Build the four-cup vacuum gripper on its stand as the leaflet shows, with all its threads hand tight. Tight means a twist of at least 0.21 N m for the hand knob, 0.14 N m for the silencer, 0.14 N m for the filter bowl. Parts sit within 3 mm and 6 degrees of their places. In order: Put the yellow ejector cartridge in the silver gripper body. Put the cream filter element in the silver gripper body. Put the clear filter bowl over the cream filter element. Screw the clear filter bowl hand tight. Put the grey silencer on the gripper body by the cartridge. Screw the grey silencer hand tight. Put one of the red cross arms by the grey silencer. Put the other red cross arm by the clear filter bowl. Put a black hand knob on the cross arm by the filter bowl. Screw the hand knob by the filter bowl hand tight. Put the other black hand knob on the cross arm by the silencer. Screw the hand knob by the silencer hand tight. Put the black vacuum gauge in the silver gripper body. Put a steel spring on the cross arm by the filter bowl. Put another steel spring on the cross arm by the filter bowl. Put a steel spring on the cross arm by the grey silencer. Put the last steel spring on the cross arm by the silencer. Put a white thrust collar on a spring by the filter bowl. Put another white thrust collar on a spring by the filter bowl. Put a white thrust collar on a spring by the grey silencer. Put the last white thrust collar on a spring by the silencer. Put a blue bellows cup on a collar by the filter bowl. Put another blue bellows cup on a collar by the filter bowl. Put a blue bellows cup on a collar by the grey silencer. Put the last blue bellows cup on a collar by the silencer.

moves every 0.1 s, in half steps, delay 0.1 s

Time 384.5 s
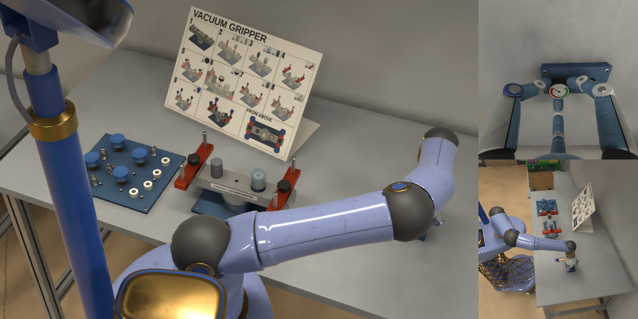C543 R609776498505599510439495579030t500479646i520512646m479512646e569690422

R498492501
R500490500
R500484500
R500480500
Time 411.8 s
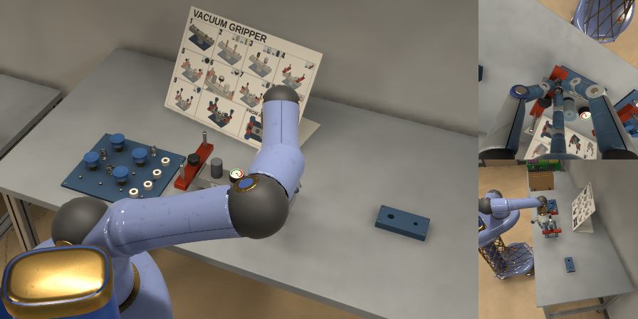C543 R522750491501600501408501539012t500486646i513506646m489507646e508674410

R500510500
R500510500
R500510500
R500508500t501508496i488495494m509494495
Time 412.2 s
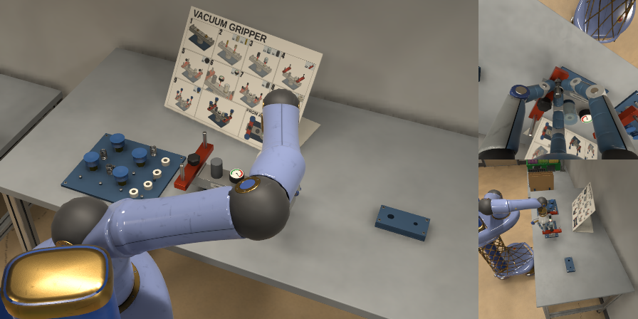C543 R522752491501600501408500539012t500486646i513507646m489507646e509675410

R500506500
R500504500
R500504500
R498504501
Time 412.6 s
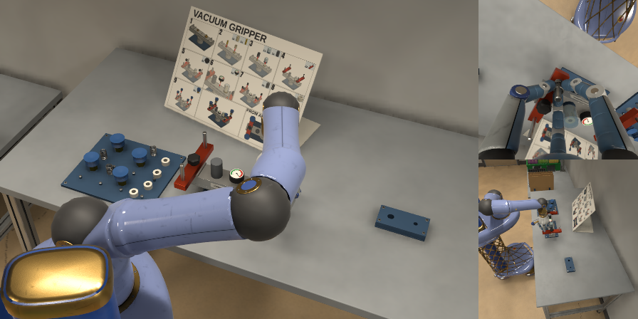C543 R522753490501600501408500539011t500486646i513507646m488506646e509675410

R498504501
R500504500
R500506500
hold
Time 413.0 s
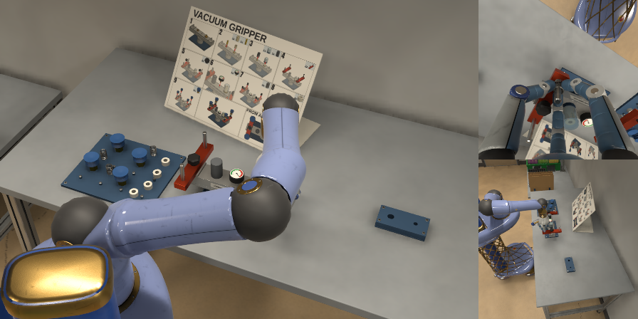C543 R522754491501600501408500539011t500486646i513507646m488506646e509676410

R500500500t501508496i489494494m510496495
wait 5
Rt501507497i490494495m509496496
R498500501t500503499i496497498m504498498
Rt500499500i501500500m499500500
Ri501501500m499501500
Rt500499500i501501500m499501500
Rt500498500i502501500m498501500
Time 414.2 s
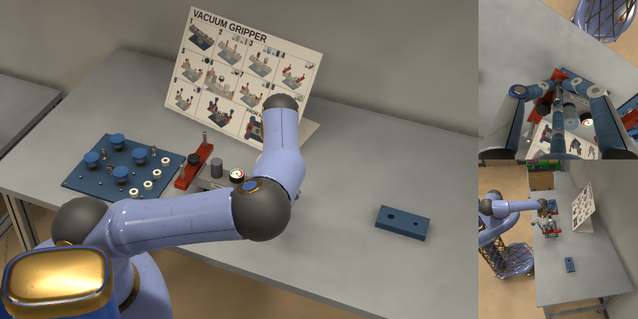C543 R522754491501600501408500539016t500484647i515508646m486507647e509676410

Rt500497500i502502500m498502500
Rt500498499i502501500m498501500
Ri501501500m498501500
Rt500499500
Rm499501500
R500496500
R500490500
R498484501
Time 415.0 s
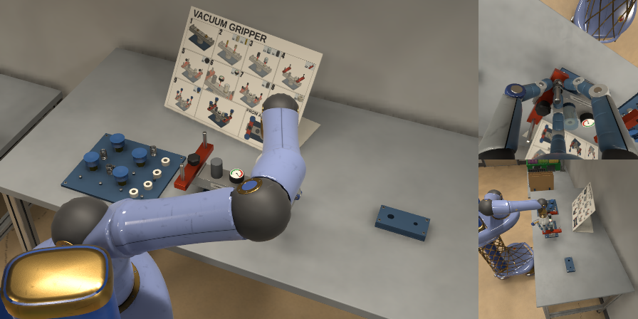C543 R522754491501600501408500539021t500481646i516509646m484509647e509675410

R498480501
R500474500
R502468499
R500466500
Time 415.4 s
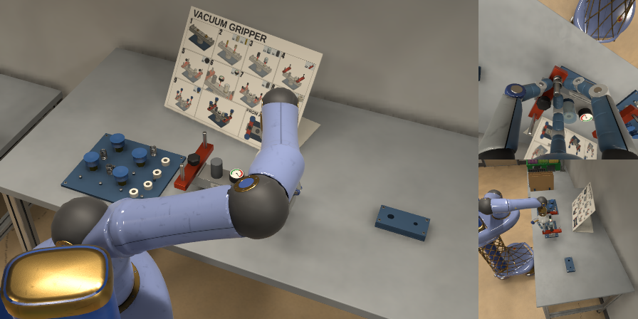C543 R522750491501600501408500539021t500481646i516509646m484509647e508673410

R500468500
R499478498
R499490498
hold
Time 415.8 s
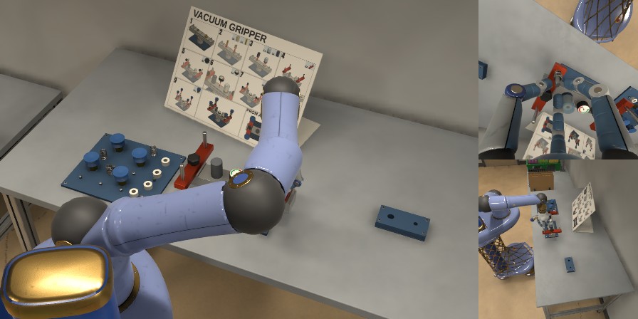C543 R522744490501600501408500539021t500481646i516509646m484509647e507671410

hold
R501490502
R497480503
R479474513500498500500
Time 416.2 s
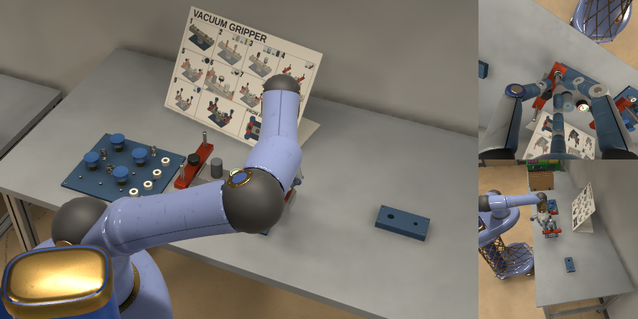C543 R522742491501600501408500539021t500481646i516509646m484509647e507670410

R454474522500496500500
R433482535500492500500
R419492543498490501500e501488539
R412500548499490502500
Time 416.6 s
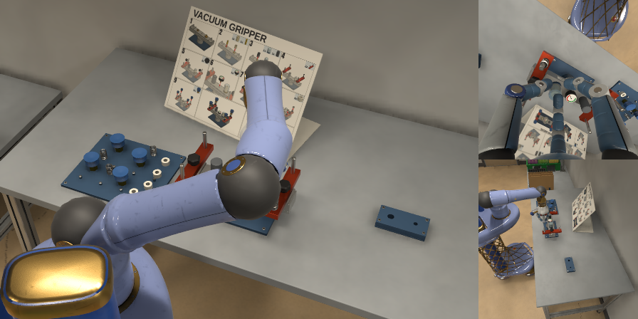C543 R511738496501600501406501535021t500481646i516509646m484509647e505666413

R412502548501492502500
R411502546501492502500
R410502546501490502500
R413500545500490500500
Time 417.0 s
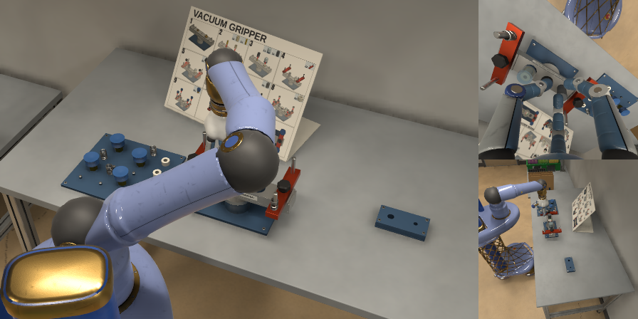C543 R492738506501600500404501529021t500481646i516509646m484509647e505663424

R413500543502490499500e494492562
R413500543501490502500
R413500543501490502500
R415498544501490502500
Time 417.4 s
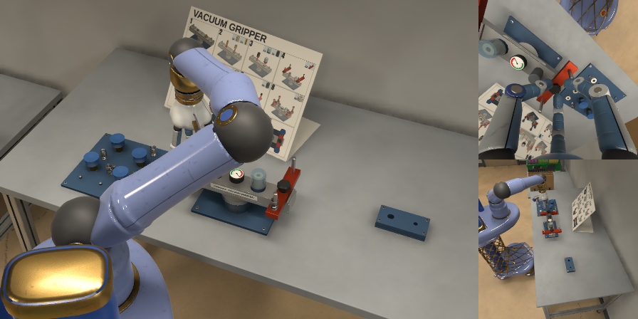C543 R474738515501600500402501522021t500481646i516509646m484509647e503661438

R414498547501490502500
R416504546501490502500
R417510542502490501500e475506575
R414514541502490501500e473510575
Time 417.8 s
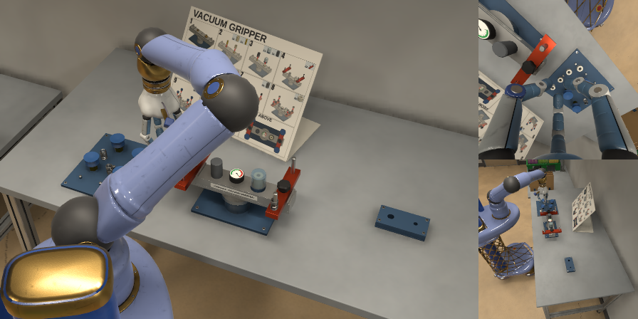C543 R455739525501600500401501515021t500481646i516509646m484509647e498659454

R414522541501490502500e466514579
R417534542500490500500e463518578
R420542539502492499500
R422548538502494501500
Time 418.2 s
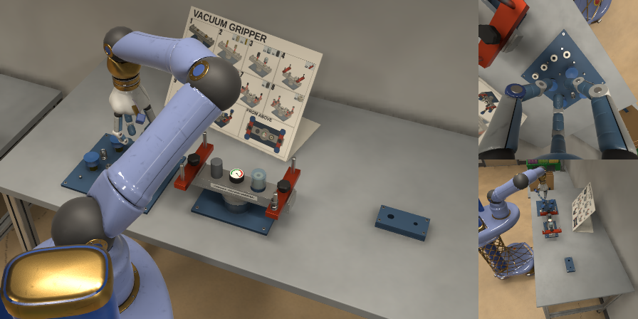C543 R437745533501600500400501508022t500481646i516509646m484509647e491662471

R426552537502494501500
R434560537
R444568529
R464570519
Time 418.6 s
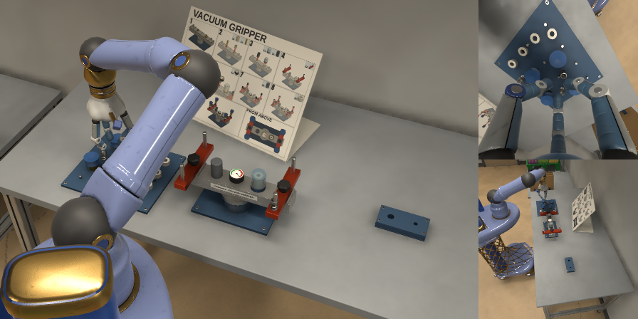C543 R422757541501600500400501504022t500481646i516509646m484509647e481669487

R482568510
R495552504
R498532501
R500514500
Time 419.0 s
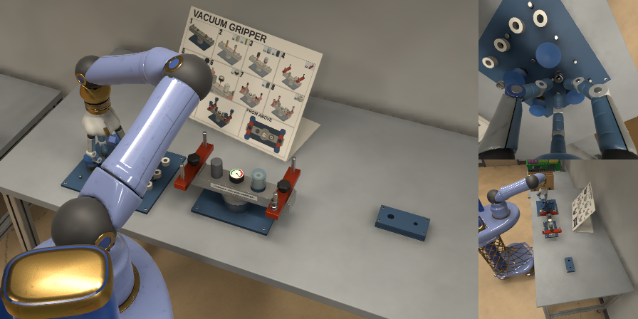C543 R418769543501600500400501505022t500481646i516509646m484509647e477676494

hold
hold
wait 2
R500502500
R500506500
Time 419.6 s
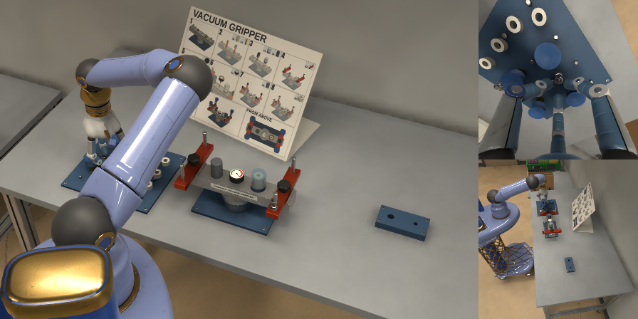C543 R418771543500600501400500505022t500481646i516509646m484509647e477677494

R502508499
R502510499
R500512500
R500512500
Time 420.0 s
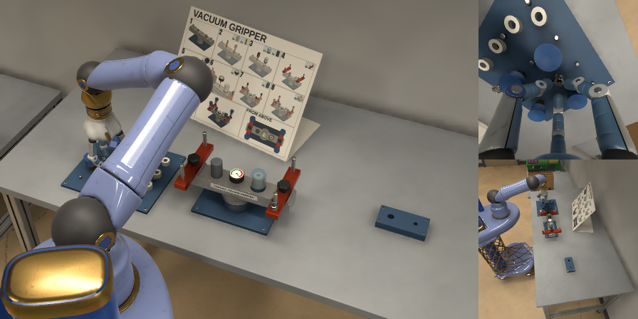C543 R418773543500600501400500505022t500481646i516509646m484509647e477677495

R500510500
R499510498
R499512498
R500512500
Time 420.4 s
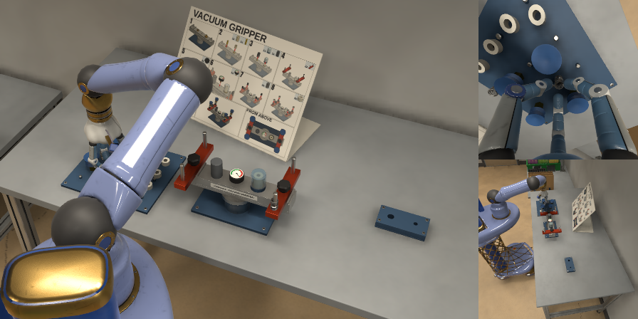C543 R418775543500600501400500505022t500481646i516509646m484509647e477679495

R500512500
R500512500
R499510498
R500508500
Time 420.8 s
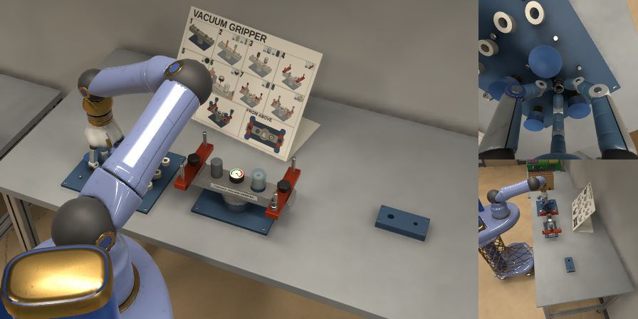C543 R418778543500600501400500505022t500481646i516509646m484509647e477680496

R500506500
hold
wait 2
Rt500504500i496498500m504498500
hold
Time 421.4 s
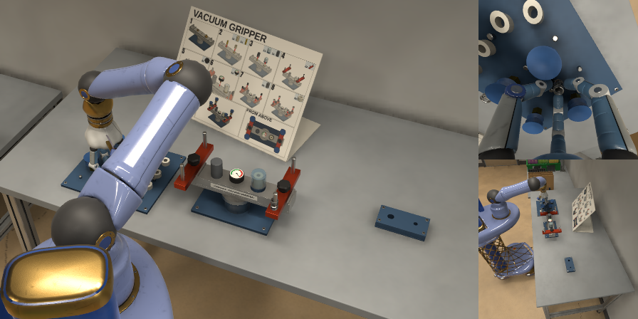C543 R418779543500600501400500505022t500481646i516509646m484509647e477681497

Rt500505500i496498500m504497500
Rt500505500i496498500m505497500
Rt500501500i498499499m502499499
Rt500503498i494497497m506497497
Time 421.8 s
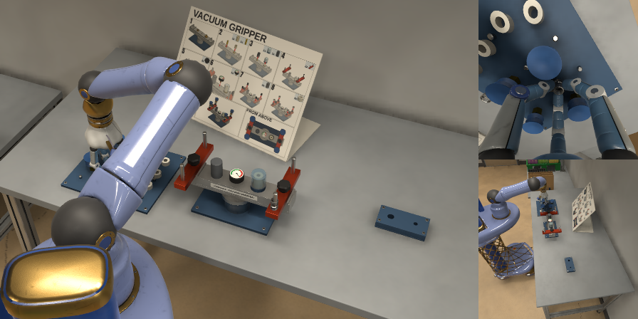C543 R418779543500600501400500505014t500485647i513508647m487508648e477681497

Rt500506496i490494494m510495494
Rt500508495i489493493m511494493
Rt500508496i489494494m511494494
hold
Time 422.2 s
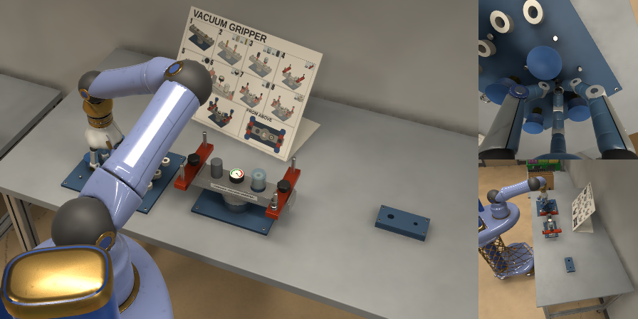C543 R418779543500600501400500505012t500486646i513507646m488507646e477681497

Rm510495495
hold
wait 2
R500492500
R500484500
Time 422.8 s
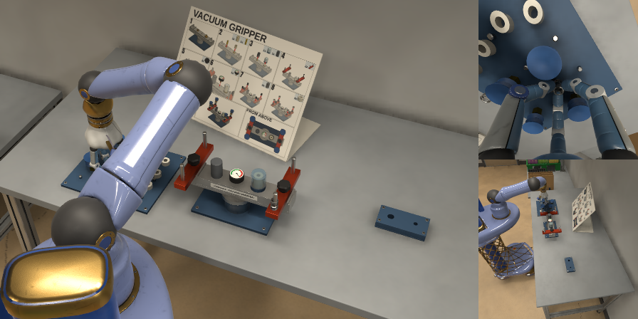C543 R418779543500600501400500505012t500486646i513507646m488507646e477681497

R501470498
R501456498
R502438499
R506424500
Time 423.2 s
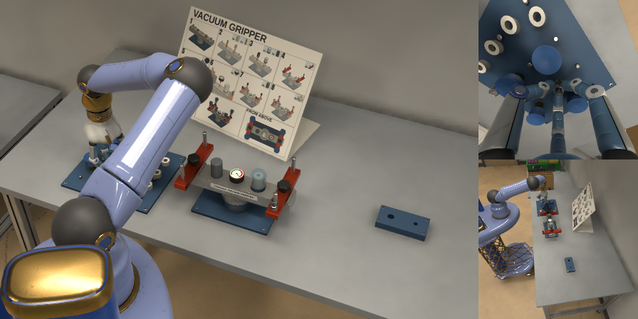C543 R419773543500600501400500505012t500486646i513507646m488507646e477677495

R522414497498504501500
R539412490498508501500
R553416488500508500500
R559424486500508500500e532468446
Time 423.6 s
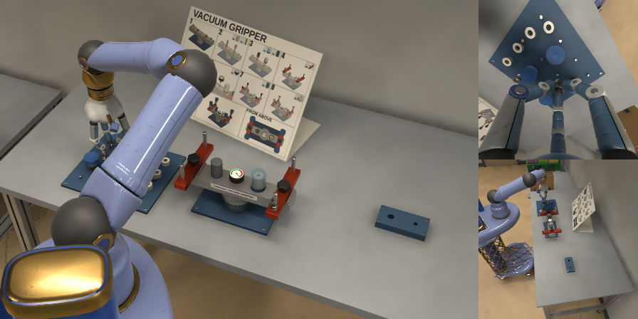C543 R423755542500600501400500507012t500486646i512507646m488507646e480668487

R569434485498510501500
R578444487498510499500
R586456487498508499500
R591466483500508500500
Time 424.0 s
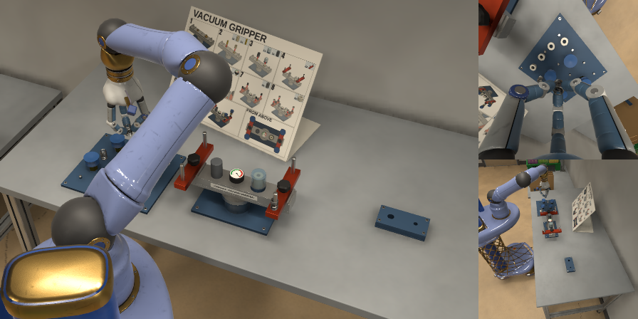C543 R437741539500600501401500514012t500486646i512507646m488507646e487662475

R596476479500508500500
R594482480498508499500
R594492480498510499500t500507497i490494494m511496495
R596498479499510498500e533510450
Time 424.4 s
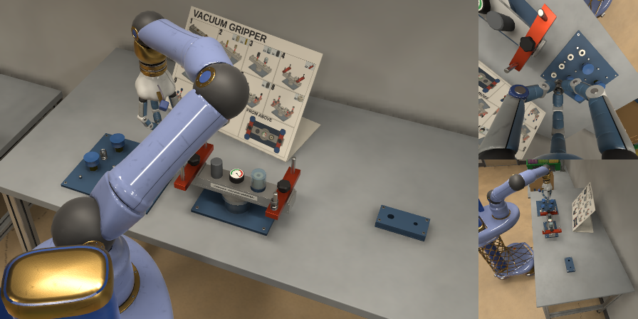C543 R457735535500600501402500520012t500486646i512507646m488507646e495660462

R598500479500508500500
R599500481500508500500
R599500483499508498500
R597498481499508498500
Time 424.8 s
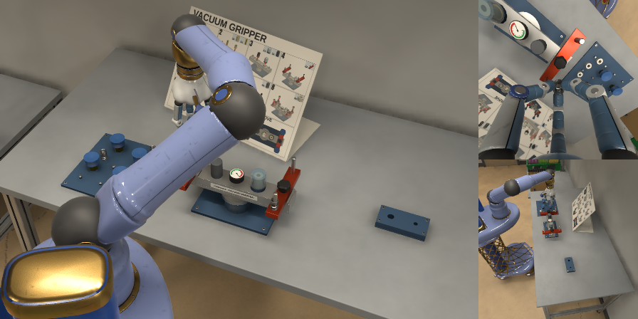C543 R478735531500600501403499526012t500486646i513507646m488507646e501663452

R596500479499510498500
R597500477499510498500
R597500477499508498500
R598498479499508498500
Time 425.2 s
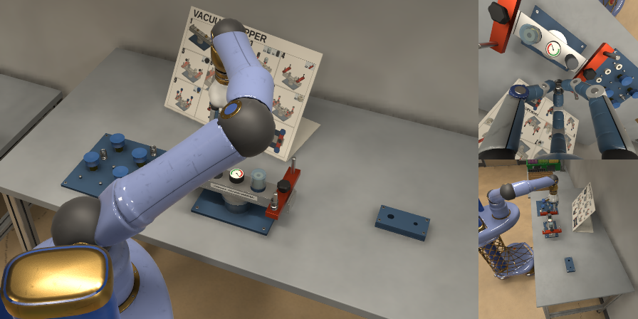C543 R498735527500600501405500532012t500486646i513507646m488507646e505665444

R600500478499508498500
R597502477500508500500
R588504480500506500500
R578504483
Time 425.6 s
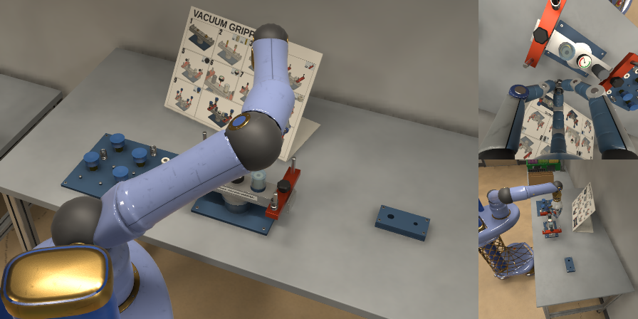C543 R519735522500600500407500538012t500486646i513507646m488507646e508669440

R561510486
R543516489
R524516495
R508516498
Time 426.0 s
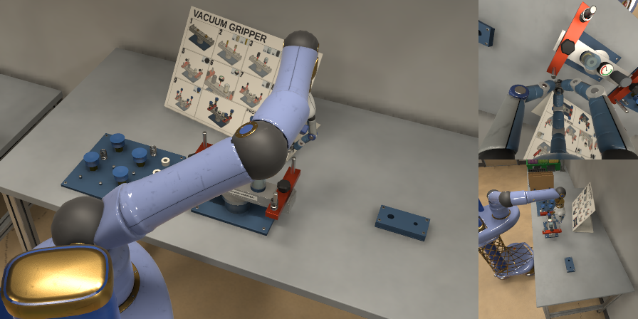C543 R533737519500600500408499539012t500486646i513507646m488507646e510673440

hold
R500502500
hold
hold
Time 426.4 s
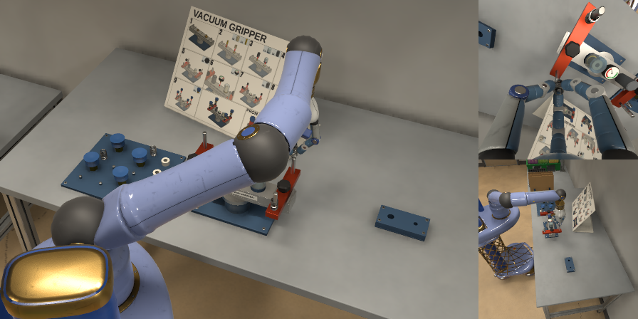C543 R534739519500600500408500539012t500486646i513507646m488507646e510673440

hold
R501502502
R501504504
R501508504
R501510502
R502510499
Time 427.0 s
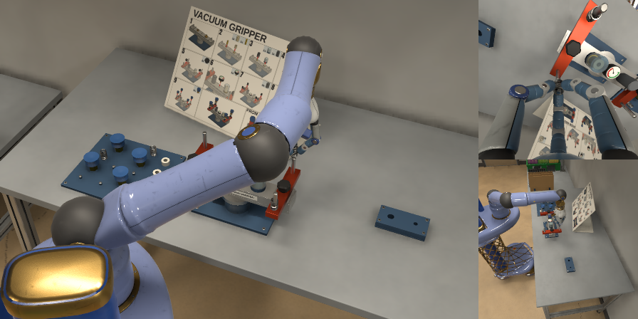C543 R534740519500600500408500539012t500486646i513507646m488507646e510674440

R502510499
R499512498
R498512499
R498510501i489495495
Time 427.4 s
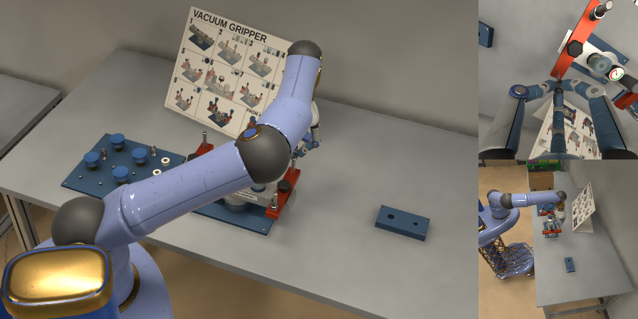C543 R534743519500600500408500539012t500486646i513507646m488507646e511675440

R501510502
R501510502
R500510500
R500510500
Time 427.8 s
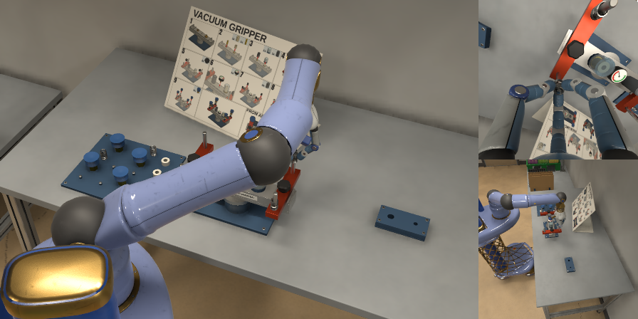C543 R534745519500600500408500539012t500486646i513507646m488507646e511676440

R501512502
R501512502
R498510501
R498510501
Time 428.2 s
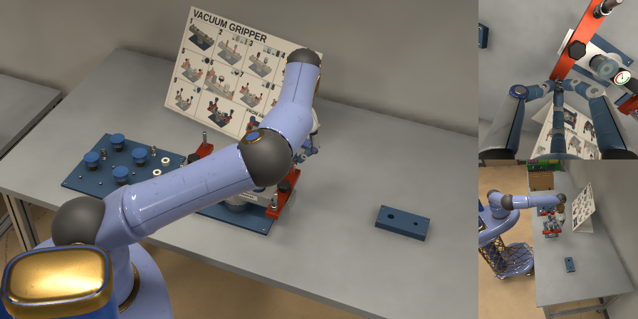C543 R534747519500600500408500539012t500486646i513507646m489507646e512677440

R498510501
R500510500
R499510498
R500510500
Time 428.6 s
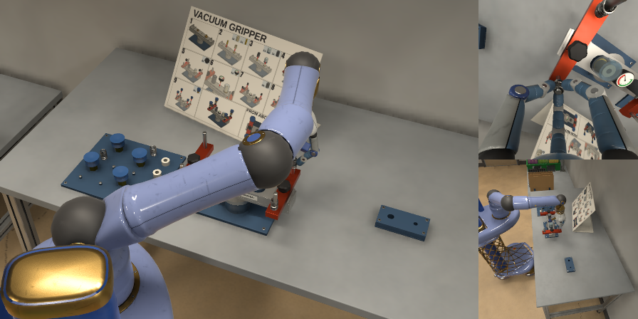C543 R534749519500600500408500539012t500486646i513507646m489507646e512678440

R500510500
R500510500t501507497i488495494m509495495e503512497
R498510501
R498508501
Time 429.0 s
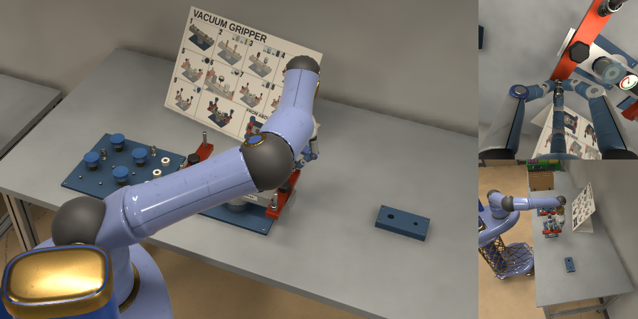C543 R534752519500600500408500539012t500486646i513507646m489507646e513679440

R500506500
R500504500
R500504500
hold
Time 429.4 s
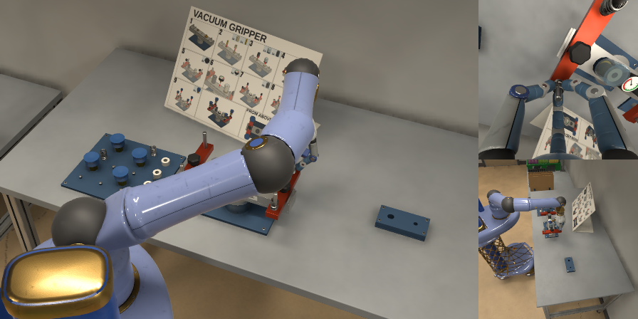C543 R534753519500600500408500539012t500486646i513507646m488506646e513680440

R500502500
R500504500
R500504500t501507497i488494493m510497495
R500504500
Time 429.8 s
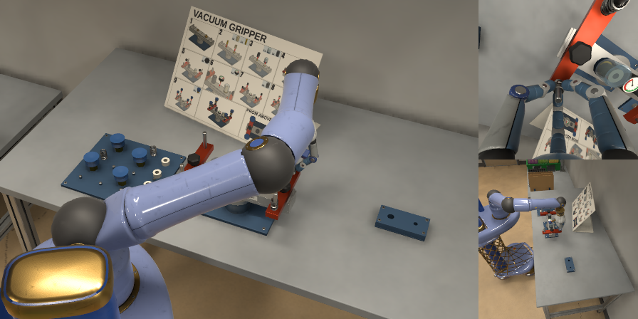C543 R534754519500600500408500539012t500486646i513508646m488506646e513681440

R500504500
R500506500t501507497i489494494
R500500500
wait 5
Rt501506497i490494495m509497496
Rt500503499i495497498m504499498
Rt500499500i499500500m500500501
Ri501501500m499500500
Rt500498500i501501500m499501500
Rt500498499i502501499m499501499
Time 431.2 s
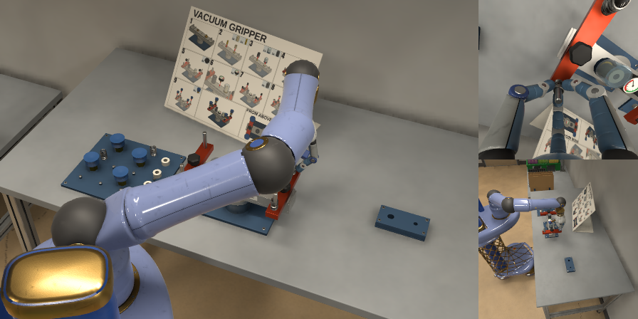C543 R534754519500600500408500539015t500484646i514508646m486507647e513681440

Rt500498500m498501500
Rm498501500
Rt500498500i501500500m498501500
R500496500t500498500i501501501m498501500
R500490500m499501500
R500480500t500499501i501501501
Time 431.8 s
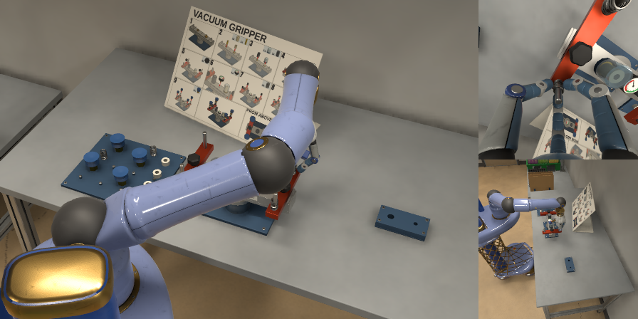C543 R534754519500600500408500539020t500482646i516509646m484509646e513681440

R501474502
R501464502
R498456501
R498464501
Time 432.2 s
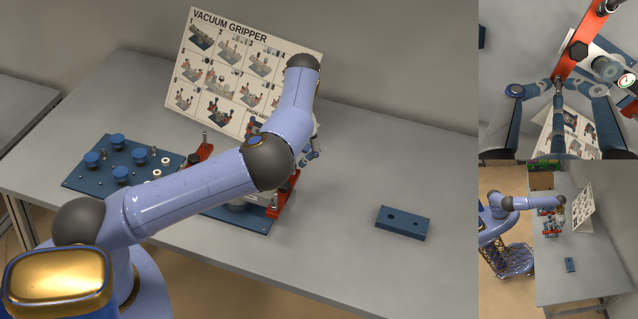C543 R534749519500600500408500539022t500480647i516510647m484509646e512678440

R500484500
hold
hold
R500498500
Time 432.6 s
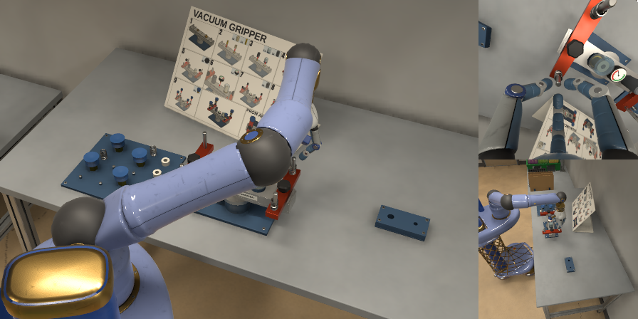C543 R534744519500600500408500539022t500481647i516510647m484509646e511676440

R500490500
R496480499
R475474506499502498500
R450472515499504498500
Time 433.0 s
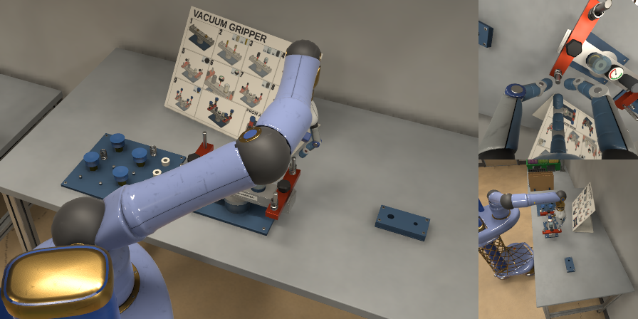C543 R534741519500600500408500539022t500481647i516510647m484509646e511675440

R427478522499504498500
R411488525499506496500
R406496528499506496500
R407500530497506497500
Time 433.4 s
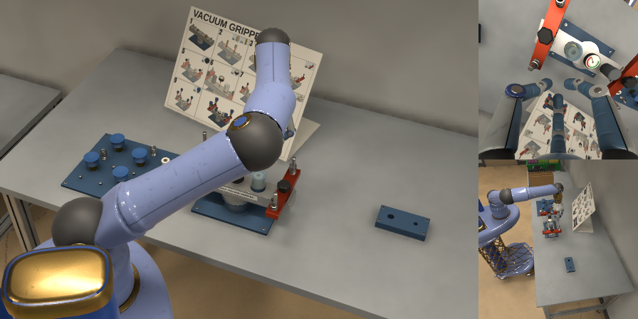C543 R518738524504600500409503542022t500481647i516510647m484509646e508669442

R407502530498506499500
R405500531498508499500
R405498531499508496500
R404498533499506496500
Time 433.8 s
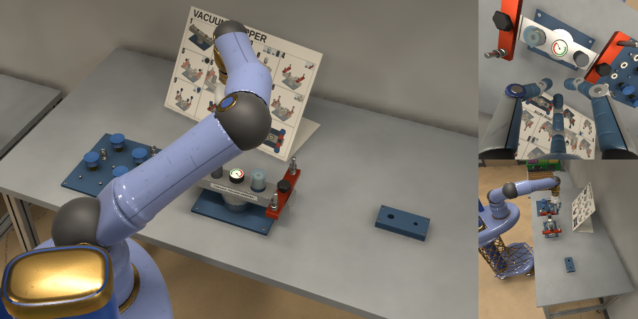C543 R498738530506600498412506547022t500481647i516510647m484509646e503665449

R405498533498506499500
R407498532498506499500
R407500530497506497500
R405502531499506496500e465500559
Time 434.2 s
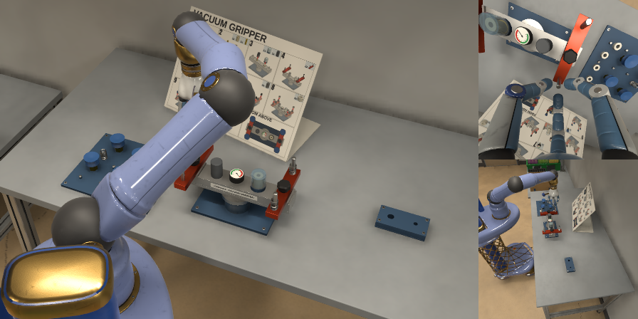C543 R478738537509600495414510551022t500481647i516510647m484509646e496661460

R405504531499508498500
R404506529498508499500
R405510531497506497500
R405514533499506496500
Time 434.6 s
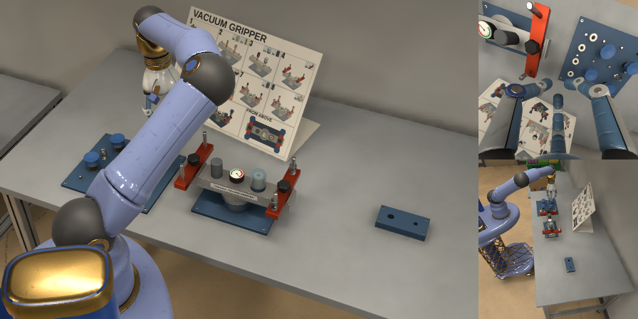C543 R458739543511599493418513555022t500481647i516510647m484509646e488661473

R409524532499506498500
R409532530499506498500t500501500i500499500
R408536528497506497500
R410538527497506497500
